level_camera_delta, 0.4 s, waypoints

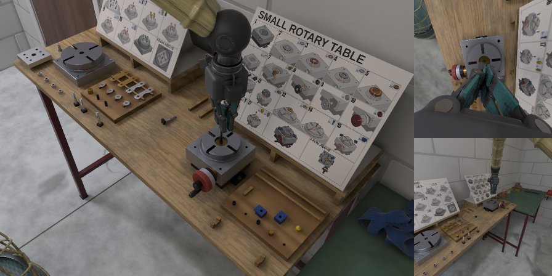R 42 609 656, 0 100 1, 93 0 36, 4. Base. Camera 1650, 0 71 70, 100 0 0

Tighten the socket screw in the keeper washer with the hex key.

R496500499499532500496
